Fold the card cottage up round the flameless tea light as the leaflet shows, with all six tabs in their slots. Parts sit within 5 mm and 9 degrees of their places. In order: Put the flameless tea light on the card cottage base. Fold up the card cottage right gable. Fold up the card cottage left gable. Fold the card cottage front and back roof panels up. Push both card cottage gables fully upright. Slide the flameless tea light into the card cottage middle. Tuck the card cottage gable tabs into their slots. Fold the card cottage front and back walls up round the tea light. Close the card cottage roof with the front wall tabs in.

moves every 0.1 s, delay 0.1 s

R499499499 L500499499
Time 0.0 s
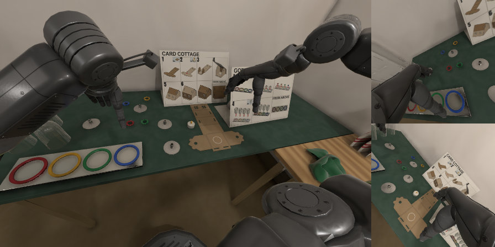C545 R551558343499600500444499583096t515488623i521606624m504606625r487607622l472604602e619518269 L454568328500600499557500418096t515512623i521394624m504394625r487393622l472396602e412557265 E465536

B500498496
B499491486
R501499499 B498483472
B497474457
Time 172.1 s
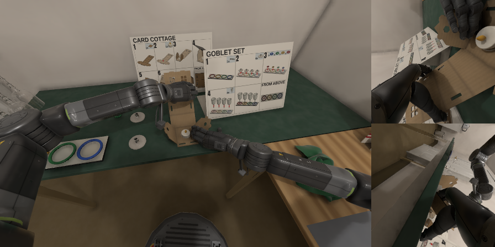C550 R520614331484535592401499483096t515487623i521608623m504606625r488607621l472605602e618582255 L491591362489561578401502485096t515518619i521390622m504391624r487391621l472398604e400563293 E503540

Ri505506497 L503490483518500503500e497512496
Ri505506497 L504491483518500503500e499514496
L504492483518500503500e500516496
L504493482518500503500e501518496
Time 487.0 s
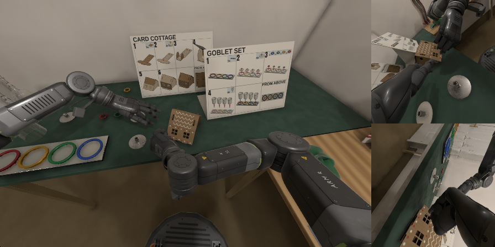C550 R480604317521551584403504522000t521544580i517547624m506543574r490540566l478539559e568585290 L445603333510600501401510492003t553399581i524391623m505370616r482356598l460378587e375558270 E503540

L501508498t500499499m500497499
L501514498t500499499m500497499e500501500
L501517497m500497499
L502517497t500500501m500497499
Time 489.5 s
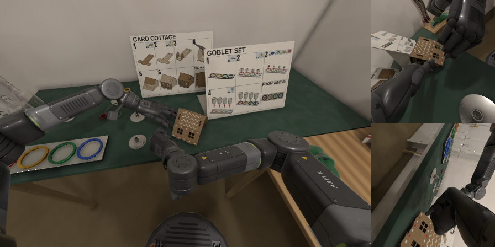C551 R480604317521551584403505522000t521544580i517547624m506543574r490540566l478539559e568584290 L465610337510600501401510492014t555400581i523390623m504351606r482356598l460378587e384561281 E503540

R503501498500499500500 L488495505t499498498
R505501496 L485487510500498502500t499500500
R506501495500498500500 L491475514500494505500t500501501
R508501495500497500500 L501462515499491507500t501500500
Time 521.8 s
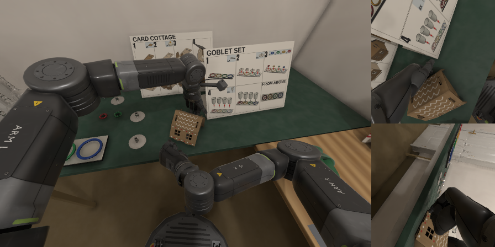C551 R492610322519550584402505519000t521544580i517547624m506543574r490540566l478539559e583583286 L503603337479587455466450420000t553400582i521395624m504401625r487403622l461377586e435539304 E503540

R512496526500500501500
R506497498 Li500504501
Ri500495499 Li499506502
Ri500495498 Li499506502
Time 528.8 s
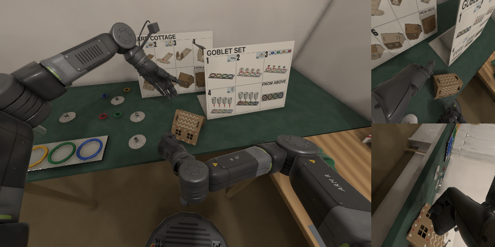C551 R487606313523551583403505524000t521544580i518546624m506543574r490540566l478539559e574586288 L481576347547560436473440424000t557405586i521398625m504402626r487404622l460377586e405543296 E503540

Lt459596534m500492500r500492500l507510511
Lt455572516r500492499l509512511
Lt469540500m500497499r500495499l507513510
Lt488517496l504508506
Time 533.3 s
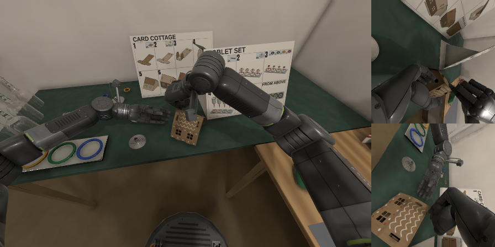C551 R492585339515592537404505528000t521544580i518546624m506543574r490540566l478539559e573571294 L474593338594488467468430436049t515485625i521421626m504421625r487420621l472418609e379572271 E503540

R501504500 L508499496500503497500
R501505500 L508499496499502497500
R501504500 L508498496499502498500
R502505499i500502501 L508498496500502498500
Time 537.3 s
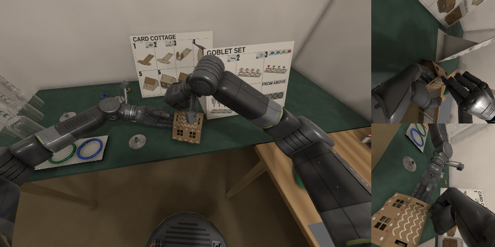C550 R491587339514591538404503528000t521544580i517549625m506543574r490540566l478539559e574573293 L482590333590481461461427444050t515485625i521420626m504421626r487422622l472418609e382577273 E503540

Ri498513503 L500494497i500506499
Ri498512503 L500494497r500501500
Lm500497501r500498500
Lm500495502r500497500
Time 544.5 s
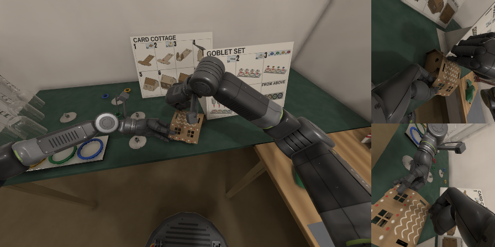C550 R492587340515591539404503528000t521544580i517548624m506543574r490540566l478539559e574573294 L484599320592515463477444420000t515459625i520445626m503448626r487452622l472450609e375571267 E503540

L502499507516501498500
L502499507516501498500
L502499507515500498500e501507498
L502498506513500498500e501506499
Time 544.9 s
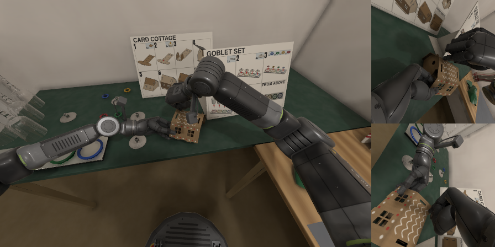C550 R492587340515591539404503528000t521544580i517548624m506543574r490540566l478539559e574573294 L484600322591520465474462411000t515460625i520446625m503448626r487452622l472450609e375575265 E503540

L502498505510500498500
L502497504506500499500
Ri499506502
L501497503
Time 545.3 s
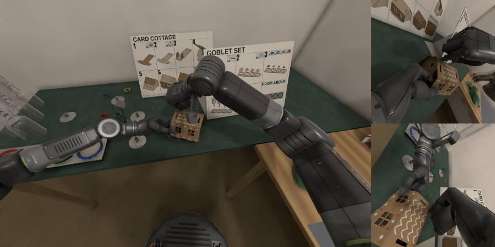C550 R492587340515591539404504528000t521544580i517547624m506543574r490540566l478539559e574573293 L485600322592522467473473408000t515460625i520446625m503448626r487452622l472450609e375577264 E503540

L501497502501500500500
hold
hold
L501496503
R501508497 L501495504502499499500
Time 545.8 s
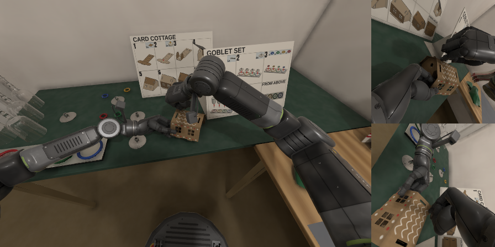C550 R492587340515591539404503528000t521544580i517548624m506543574r490540566l478539559e574573293 L485600322592523467473474407000t515460625i520446625m503448626r487452622l472450609e375577264 E503540

L501493504503499499500
R501508496 L501493504503500499500t501479491i500509496m501505497
L501492504503500499500
R501509495 L501492505503500499500
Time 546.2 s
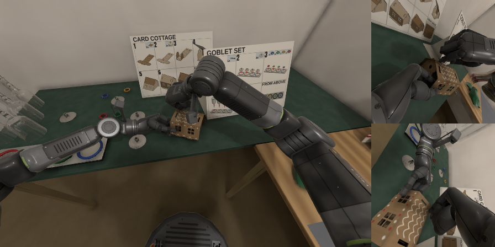C550 R492587340515591539404503528000t521544580i517549625m506543574r490540566l478539559e574573293 L485599323592523467473477407000t515460625i520447625m504448626r487451622l472450609e375578264 E503540

L502492505504499499500
R502509495 L502493504i500507497
L502494502502499499500
Ri500503501
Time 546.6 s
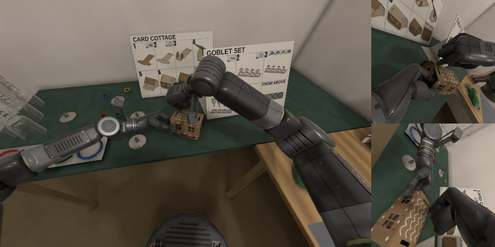C550 R492587340515591539404503529000t521544580i517550625m506543574r490540566l478539559e574573293 L485597324592523469473481406000t514461625i521448624m504448626r487450623l472450609e376578264 E503540

L501496501501500500500
hold
Ri500502501
hold
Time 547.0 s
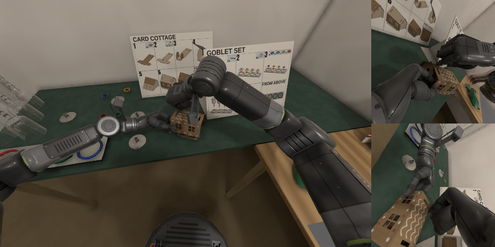C550 R492587340515591539404503529000t521544580i517549625m506543574r490540566l478539559e575573293 L485596324592523469472482406000t515461625i521448625m504448626r487450623l472450609e376578264 E503540

Li499506497r501506497
Ri500501500 L500498501498500501500
R500508496 L500498500495500502500
R500508497 L499499499491499503500
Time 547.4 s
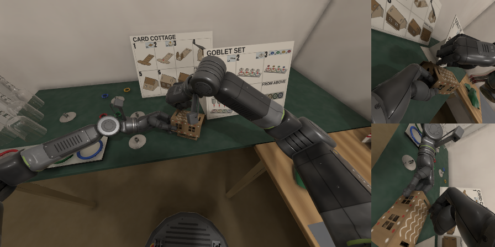C550 R492587340515591539404503529000t521544580i517548624m506543574r490540566l478539559e575573293 L485596324592523468472479406000t515460625i521447624m504448626r487451622l472450609e376577264 E503540

R500507497 L498500498487499504500
R500506497 L498500497485499505500
R500506498 L498500496484500506500
R501505498 L499500496484500506500
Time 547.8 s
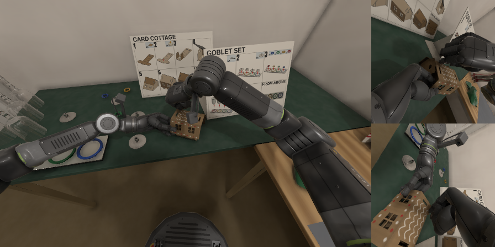C550 R492587340515591539404504528000t521544580i517548624m506543574r490540566l478539559e574573293 L485597323591522465474464410000t515460625i521447624m504447626r487451622l472450609e375574266 E503540

L499500496485499505500
R501504498i500501500 L499500497488499504500e501489506
R501503499i500500501 L498499498491500504500
L498499500494500503500
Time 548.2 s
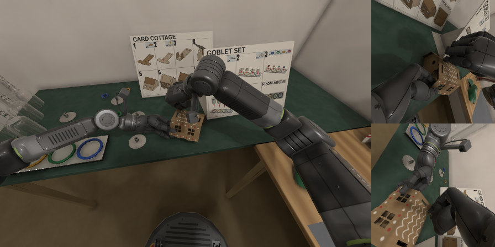C550 R492587340515591538404504528000t521544580i517548624m506543574r490540566l478539559e574573293 L484597321590521461477447418000t515460624i521447624m504447626r487451622l472450609e375570268 E503540

Ri500498500
hold
Ri501496498 L501499500
Ri500499499
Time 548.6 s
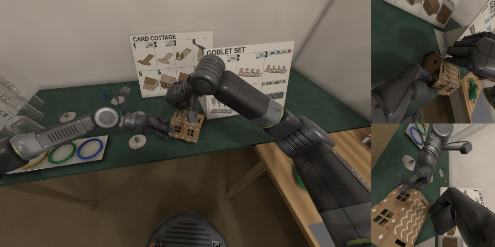C551 R492587340515591538404504528000t521544580i517546624m506543574r490540566l478539559e574573293 L484597320590521461478444420000t515460624i521447624m504447626r487451622l472450609e375568268 E503540

Lt502484494i500505498m501505498r501504498
Ri501497499 Lt500495498i500502499m500502499r500501499
Lt500501500i500499500m500499500r500499500l500499500
Ri501496499 Lt500501500i500499500r500498500l500498500
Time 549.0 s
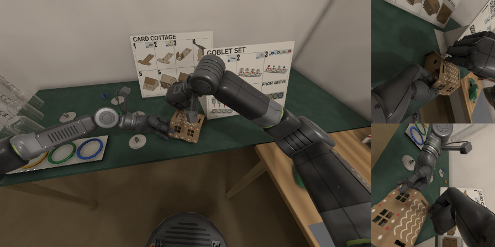C551 R492587340515591538404504528000t521544580i518546624m506543574r490540566l478539559e574573293 L484597320590521461478444420000t515462625i521446624m504447626r486451622l472450609e375568268 E503540

Ri501495498 Lt500501500i500498500m500498500r500498500l500497500
Ri501494498 Lt500501500i500497500m500497500r500498500l500497500
Ri500498499 Lt500505500i500494501m500492500r500496500l500493500
Ri500499499 Lt501511499i500488501m500489500r501482501l500485500
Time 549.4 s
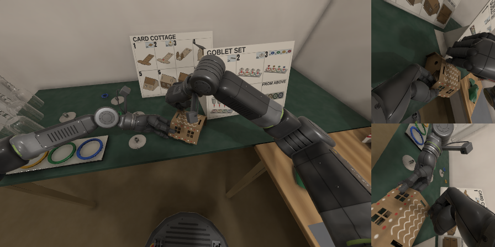C551 R492587340515591538404504528000t521544580i519542622m506543574r490540566l478539559e574573293 L484597321590521461478444420005t514464625i521444624m504444626r486448622l472447609e375568268 E503540

Lt501511499i500489500m500489499r501484500
Ri500502500 Lt500507500i500493500m500493500r501490499
Li500498500r501497499l501495500
Ri499502501 Lm500499500
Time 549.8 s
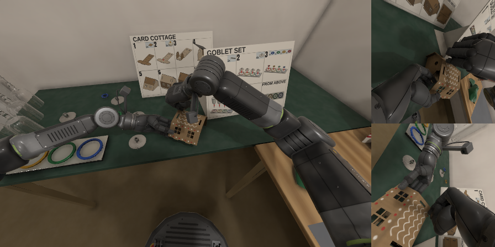C551 R492587340515591538404504528000t521544580i518542622m506543574r490540566l478539559e574573293 L484597321590521461478444420027t515475624i521432625m504433625r487433622l472433609e375568268 E503540

Ri499502501 Lr500499500
Ll500499500
Ri500499500
hold
hold
Ri500499499
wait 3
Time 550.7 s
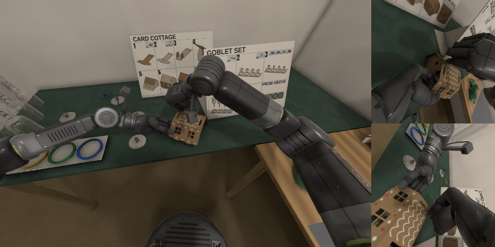C551 R492587340515591538404504528000t521544580i519541621m506543574r490540566l478539559e574573293 L484597321590521461478444420027t515475625i521432625m504432625r487432622l473430609e375568268 E503540

Ri500499500 L496498500t500505499i500495500m500495500r500495500l500495500
L491497502t500507499i500493500m500493500r500493500l500492500
Ri500498499 L485497504
L482498505
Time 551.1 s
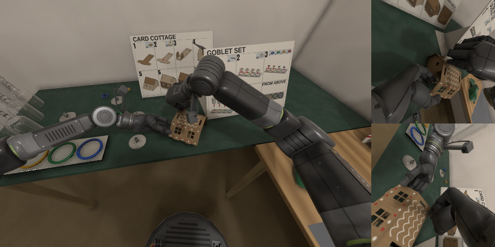C551 R492587340515591538404504528000t521544580i519541621m506543574r490540566l478539559e574573293 L482597321590521461478444420037t514480624i521427625m504427625r487426622l473424609e375568267 E503540

L482498505
L484498505
L488497504
L492497502
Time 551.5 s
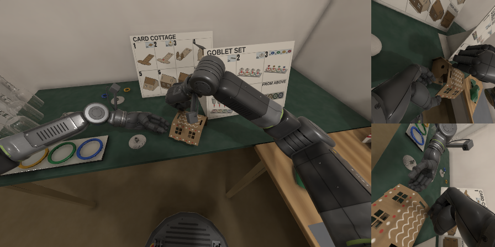C551 R492587340515591538404504528000t521544580i519539620m506543574r490540566l478539559e574573293 L474596324590521461478444420041t514482624i521425625m504425625r487425622l473422609e373568264 E503540

Ri500499500 L496498501
hold
hold
hold
R502494498 L500496502
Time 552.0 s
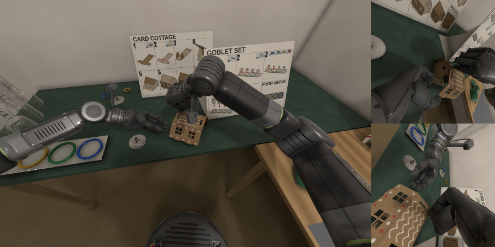C551 R492587340515591538404504528000t521544580i519539621m506543574r490540566l478539559e574573293 L473596324590521461478444420041t514482624i521425625m504425625r487425622l473422609e372568264 E503540

R502487497i500501500 L498494506
R502483494502500500500i499503501 L497491510
R502486489503499500500i499507503 L496490512
R503490483504498499500i499507504 L496489514
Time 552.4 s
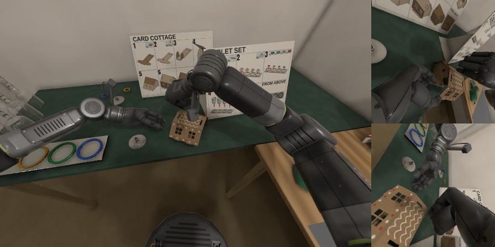C551 R493583338515591539404504528000t521544580i518542622m506543574r490540566l478539559e575571293 L471594328590521461478444420041t514482624i521425625m504425625r487425622l473422609e373567265 E503540

R504492477505498499500 L497489514
R504495471506497498500 L497489514
R504497466506497498500i499501500 L497489513
R505499465506498498500 L497490513
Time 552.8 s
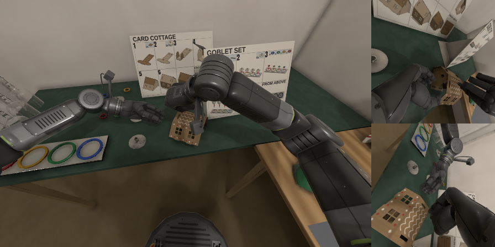C551 R494581329516588546403504525000t521544580i518546624m506543574r490540566l478539559e577571293 L470590333590521461478444420041t514482624i521425625m504425625r487425622l473422609e375567267 E503540

R505500466506498499500 L497492511
R505500470506498499500 L498493508
R504500473506497498500i500502501 L499495505
R501501474507498498500 L500497503
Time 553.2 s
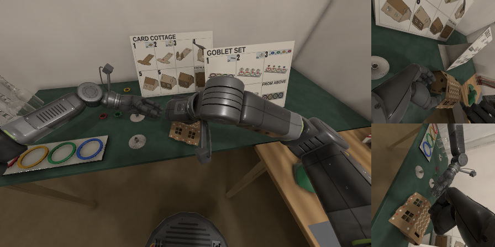C551 R495581316516583554403504522000t521544580i517546624m506543574r490540566l478539559e580572291 L469587337590521461478444420041t514482624i521425625m504425625r487425622l473422609e376567270 E503540

R498505474509498498500
R495511475510498498500
R495516477509498497500
R494520480509499498500
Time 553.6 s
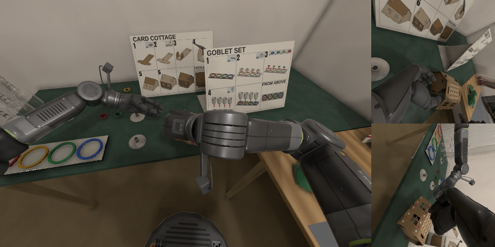C551 R494583309516576563402504520000t521544580i518548625m506543574r490540566l478539559e579573291 L468587338590521461478444420041t514482624i521425625m504425625r487425622l473422609e377567270 E503540

R493521483509499498500
R493522487510498498500
R494522490510498498500e495511497
R495524494509498498500
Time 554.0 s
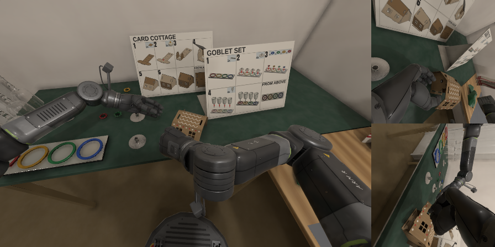C551 R491593303517565574402504519000t521544580i518548625m506543574r490540566l478539559e575580290 L468587338590521461478444420041t514482624i521425625m504425625r487425622l473422609e377567270 E503540

R496526497509497499500
R496527499509497499500
R496525501509497499500
R494521505507498499500
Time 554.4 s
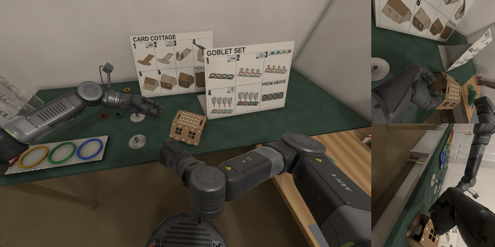C550 R489602303516557581401504516000t521544580i518548625m506543574r490540566l478539559e576584288 L469588338590521461478444420041t514482624i521425625m504425625r487425622l473422609e377567271 E503540

R493517508505499499500
R494512509504499499500
R495507507
R498503504501500500500
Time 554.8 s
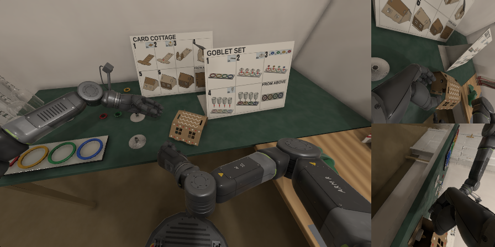C551 R486608306515551585401505515000t521544580i518548625m506543574r490540566l478539559e576588286 L469588338590521461478444420041t514482624i521425625m504425625r487425622l473422609e377567271 E503540

hold
R501499500
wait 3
L503496499502501502500t501503500i500496500m500496500r500496500l500497500
L505494499504503505500t501509500i500491500m500491500r500491500l500493500
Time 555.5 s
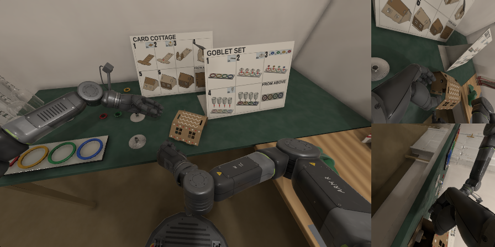C550 R486608307515551585401505515000t521544580i518548625m506543574r490540566l478539559e576588286 L469587338590521461478444420041t514482624i521425625m504425625r487425622l473422609e377567271 E503540

L509492499507505509500t500510500i500489500m500489500r500489500l500490500e505488510
L511491499508506511500
L512490499509506513500
L511491499509506513500m500499500
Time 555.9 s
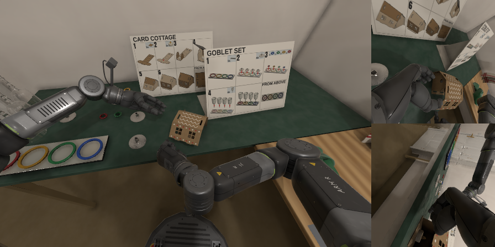C550 R486608307515550585401505515000t521544580i518548625m506543574r490540566l478539559e576588286 L471586338585532458479448417061t515491624i521415625m504415625r487414622l472412609e378563274 E503540

L512491499509506513500
L514491498509506512500
L515491498510506512500
L515493498510506512500
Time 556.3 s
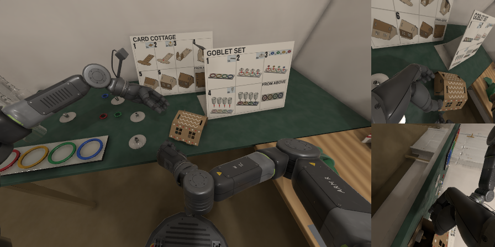C550 R486608307515551585401505515000t521544580i518548625m506543574r490540566l478539559e576588286 L475583338574551456480455413063t515492624i521414625m504414625r487413622l472411609e382558279 E503540

L514495498509507513500
L514496498509507513500
L515495498509506513500
L516496498510506513500
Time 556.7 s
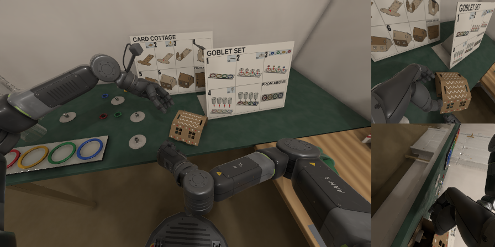C550 R486608307515551585401505515000t521544580i518548625m506543574r490540566l478539559e575588286 L479582338560568458479462410063t515492624i521414625m504414625r487413622l472411609e386554284 E503540

L517496497509506513500
L517496497509507512500e517484513
L518496496509507512500
L518497496509506512500
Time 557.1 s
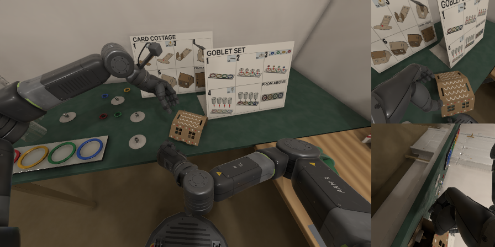C550 R486609307515551585401505515000t521544580i518548625m506543574r490540566l478539559e575588286 L486582337542583464477471407063t515492624i521414625m504414625r487413622l472411609e394547290 E503540

L519497496509506513500
L520497495510506513500
L520497494510506512500
L519498493510506512500
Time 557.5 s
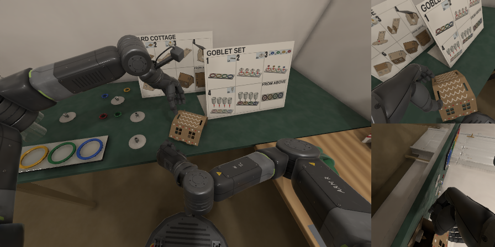C551 R486608307515551585401505515000t521544580i518548625m506543574r490540566l478539559e575588286 L492581336524593472473479406063t515492624i521414625m504414625r487413622l472411609e402541295 E503540

L519500493509506513500
L519501492509507513500
L519507491508506512500
L517511490508505510500
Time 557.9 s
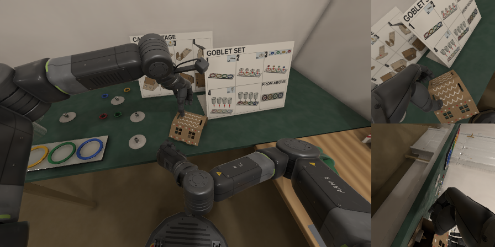C551 R486608307515551585401505515000t521544580i518548625m506543574r490540566l478539559e575588286 L498582334506598483468485406063t515492624i521414625m504414625r487413622l472411609e412537298 E503540

L513512491506504508500
L509509493504503505500
L505504496502502503500
hold
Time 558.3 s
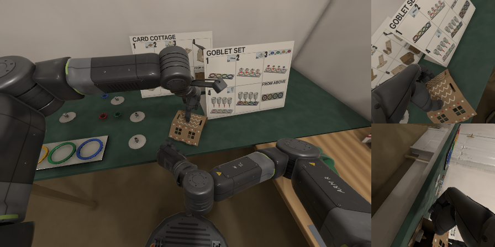C551 R486608307515551585401505515000t521544580i518548625m506543574r490540566l478539559e575588286 L502586332496599489465489407063t515492624i521414625m504414625r487413622l472411609e417536300 E503540

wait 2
R500499499
hold
L499499499
Le499497499
hold
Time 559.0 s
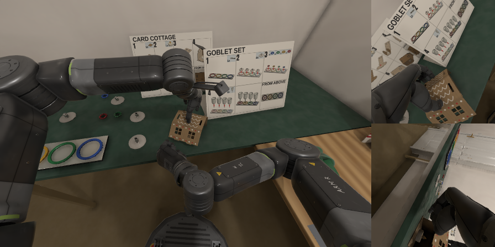C551 R486608307515551585401505515000t521544580i518548625m506543574r490540566l478539559e575588286 L503587331495599490464489407063t515492624i521414625m504414625r487413622l472411609e417536300 E503540

hold
hold
hold
R501499499 L499500500
R502500499 L498501500501500500500
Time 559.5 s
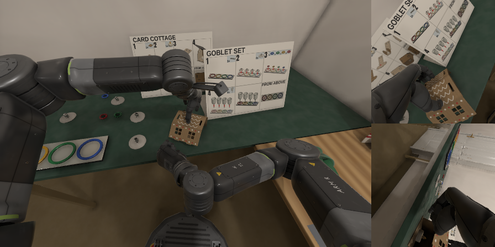C550 R486609307515551585401505515000t521544580i518548625m506543574r490540566l478539559e575588286 L503587332495599490464489407063t515492624i521414625m504414625r487413622l472411609e417536300 E503540

R502500499 L498503501
R503501499 L498504500501500499500
R503500499500499500500 L498504501501500499500
R504501499 L499503500502500499500
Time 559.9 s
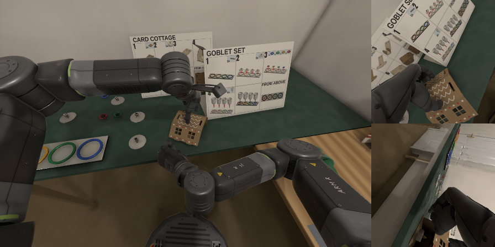C550 R486609307515551585401505515000t521544580i518548625m506543574r490540566l478539559e576588286 L502588332495599491464490407063t515492624i521414625m504414625r487413622l472411609e416537300 E503540

R503500499 L500503499
R503501498 L500503499502500500500
R502501498 L499504499502500500500
R503501499 L500504499502500499500t501500501
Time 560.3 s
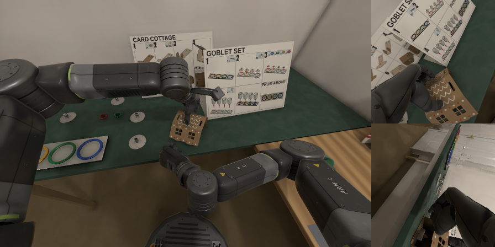C550 R488610307514551585401505514000t521544580i518548625m506543574r490540566l478539559e578588285 L502590332496600493464492407063t515492624i521414625m504414625r487413622l472411609e415538300 E503540

R503501499e504497501 L500504500502500499500
L501504501502500499500
R502500499501499500500 L501504501502500499500t500501500
R502500499 L500504501
